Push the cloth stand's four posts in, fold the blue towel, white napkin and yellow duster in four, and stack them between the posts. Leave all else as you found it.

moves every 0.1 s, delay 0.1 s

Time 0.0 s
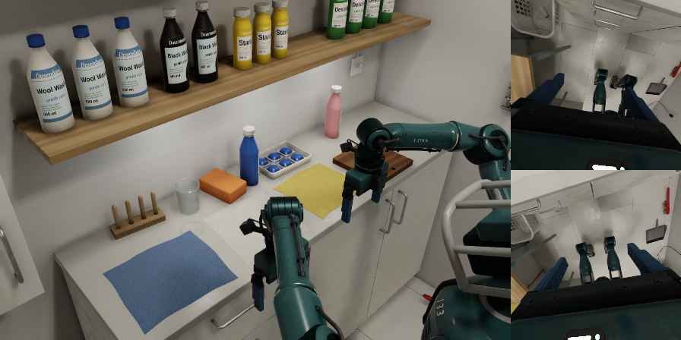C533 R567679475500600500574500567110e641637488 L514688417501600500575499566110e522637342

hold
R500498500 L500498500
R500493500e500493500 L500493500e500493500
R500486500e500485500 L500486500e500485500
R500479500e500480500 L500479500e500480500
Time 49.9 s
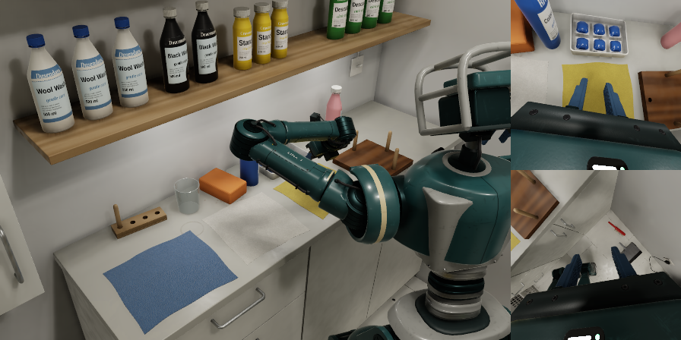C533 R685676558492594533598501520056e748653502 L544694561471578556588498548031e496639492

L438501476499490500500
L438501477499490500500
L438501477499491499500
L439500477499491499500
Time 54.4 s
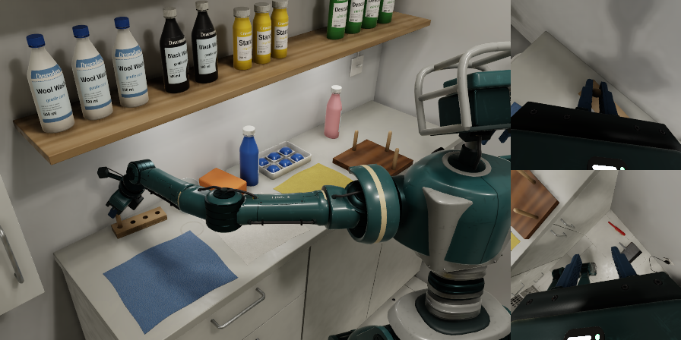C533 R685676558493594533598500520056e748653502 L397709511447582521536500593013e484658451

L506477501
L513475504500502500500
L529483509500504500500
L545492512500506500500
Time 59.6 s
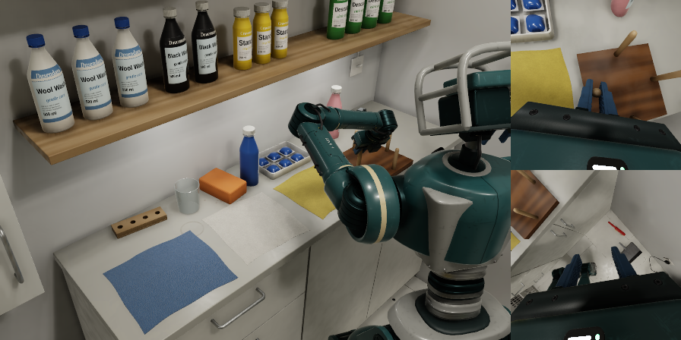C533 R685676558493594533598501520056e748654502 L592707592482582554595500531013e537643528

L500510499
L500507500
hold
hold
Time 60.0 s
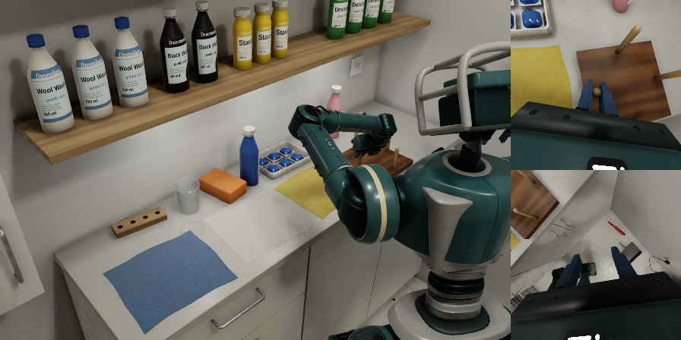C533 R685676558493594533598501520056e748654502 L593710592482582555595500531013e537644529

hold
hold
L500501500500500500518
hold
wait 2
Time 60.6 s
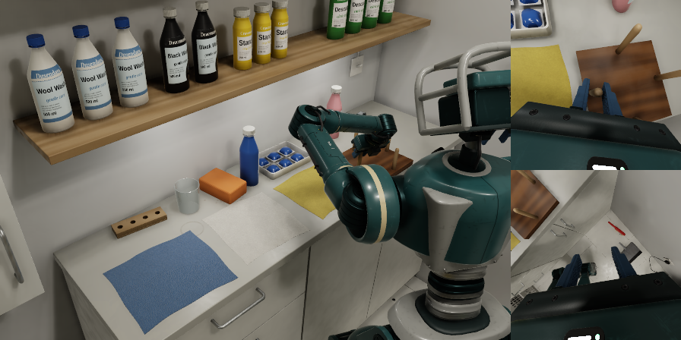C533 R685676558493594533598501520056e748654502 L593710592482582555595500531028e537644529

R499500500 L500498499
R493502501499504501500 L500491499
R484504502498509501500 L499482499
R470506504496515502500 L497472497
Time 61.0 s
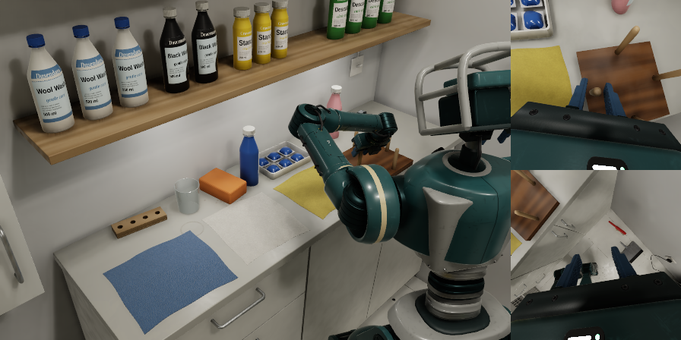C533 R683676558493594533599502516056e748653503 L593708592482582555595500531031e537644529

R457509506495522504500 L493467494499497498504
R449511507494526505500 L480477485496487494500
R447511506493528505500e459461545 L468493476493478490505
R446512506493528505500e453464542 L461501472492473488500
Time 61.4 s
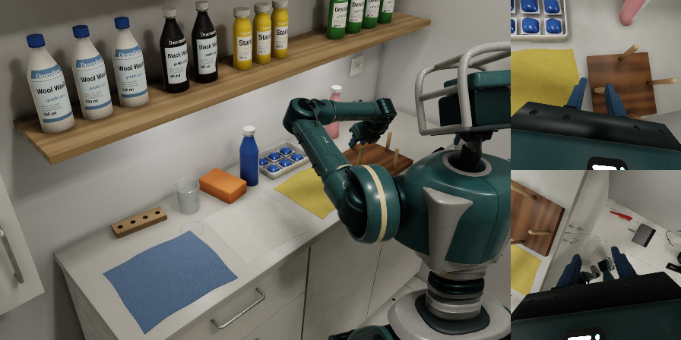C533 R664680561498596526598506483056e738639519 L587697587481585549590496543039e532638525

R445511507494528505500 L459504470492472487504
R445511507493528505500 L459505470492472487500
R445511507493528505500 L459504470492472487504
R444512506493529505500e445490527 L459504469491472488500
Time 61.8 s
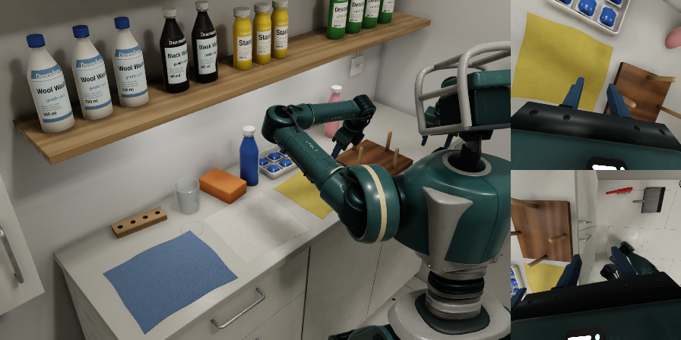C533 R640686563501599516581508442056e716626536 L569698574481593530563488577047e518639518

R444511506494528505500e446494522 L461504470491472488503
R444511507494528505500e447498518 L461503470492472487500
R444511507494528506500 L461503470492472487504
R446511507494528505500 L461503470492473488500
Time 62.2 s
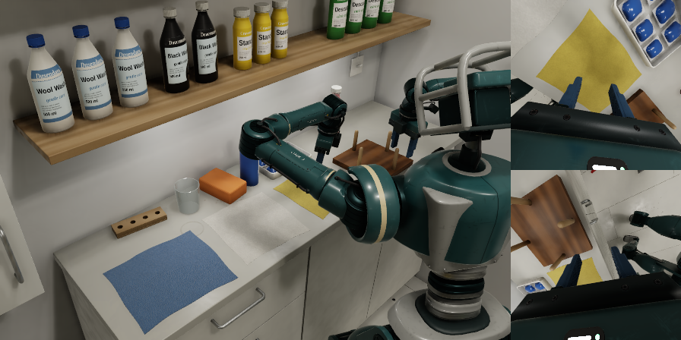C533 R616691566500600506549505413056e692624547 L551700561491599513523490597054e502643504

R451510507494525505500 L464502472492474489500
R463507505496518504500 L473502479494480491500e483505469
R477504504498512503500 L482501486496486493500
R490501503499506502500 L491500493497493497500
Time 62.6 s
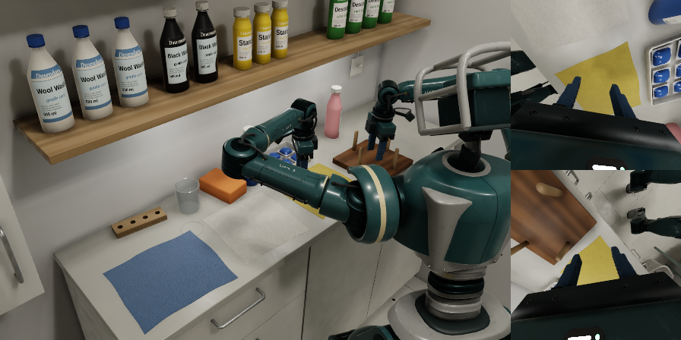C533 R597695568495600499519500402056e674627551 L537701550504600502488499599054e492647489

R497500501 L497500498499498500503
hold
L500500500500500500500
hold
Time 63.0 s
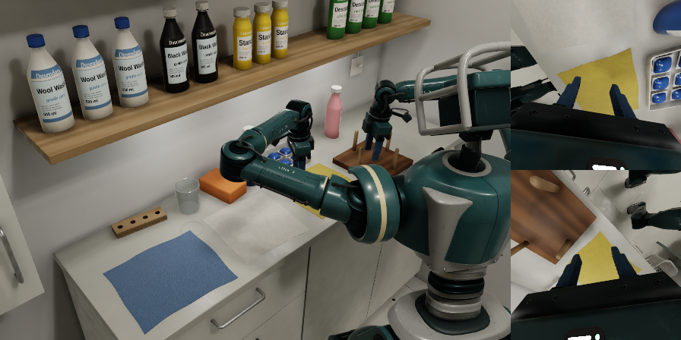C533 R596695568494600498516499401056e672628551 L536700549505600500484500599054e491648486

L500500500500500500503
hold
hold
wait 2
B499501501
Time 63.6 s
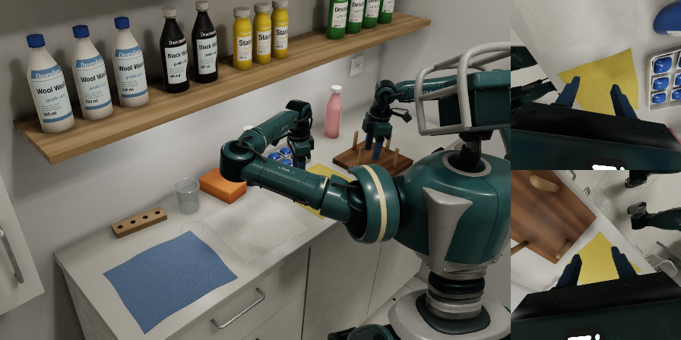C533 R596695568494600498516499401056e672628551 L536700549505600500484500599057e491648486

B499503503
B498507505
B497511508
B496514511
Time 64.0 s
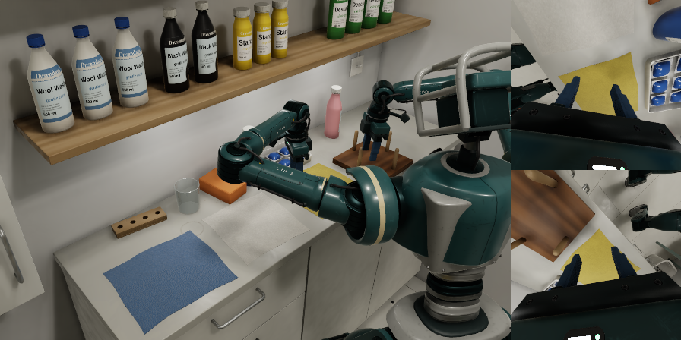C533 R593695567494600498517499401056e670628551 L533700547505600500483500599057e489648484

B495517514
B494520516
B493523518
B493526520
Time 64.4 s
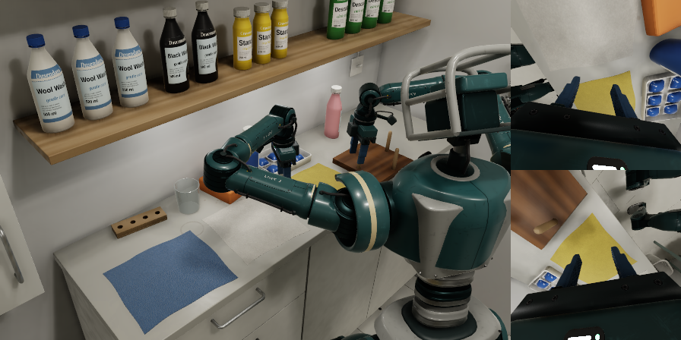C533 R581695562494600498521499402056e659628549 L522700539505600501478500598057e482648475

B492528522
B491531524
B490532526
B490534527
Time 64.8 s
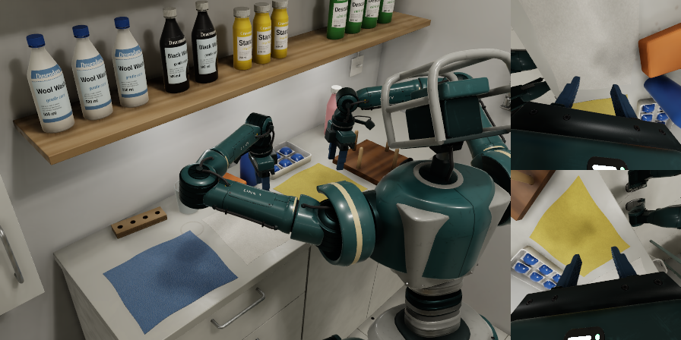C533 R562695553494600498528499404056e642628545 L505700526505600501472500596057e469648460

B489536529
B489537530
B488538530
B488539530
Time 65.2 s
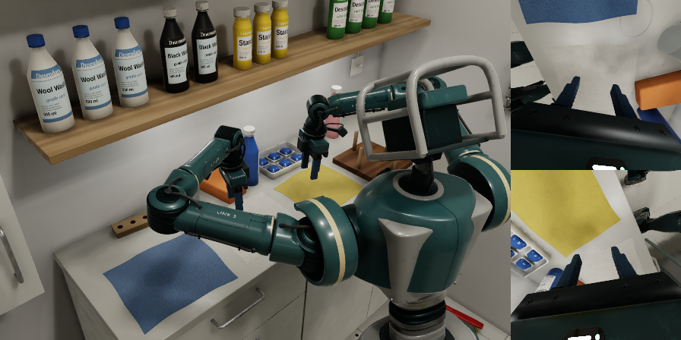C533 R536695537494600497537499407056e614628537 L482700505505600502462500593057e452648433

B488539530
B489538530
B489537530
B489537530
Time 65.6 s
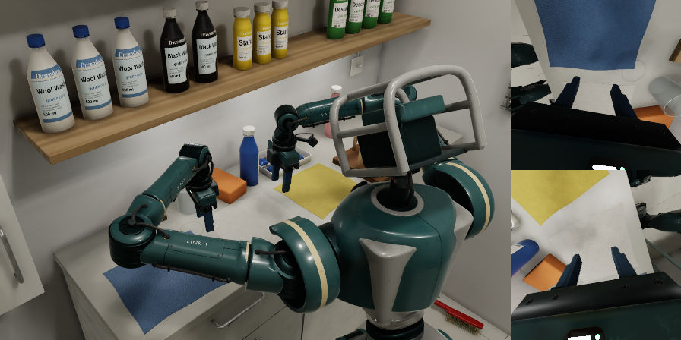C533 R517695522495600497545499411056e597628530 L465700486505600502455500589057e443648415

B489536529
B489535528
B490533526
B491531525
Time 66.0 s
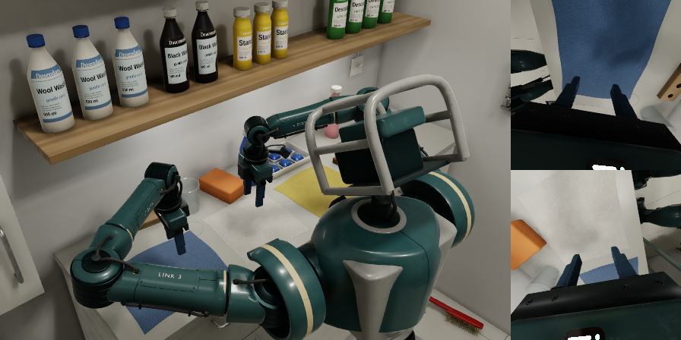C533 R497695505495600496552499415056e576628519 L449700464505600503447500585057e433648391

B492529523
B492527521
B493524518
B494520516
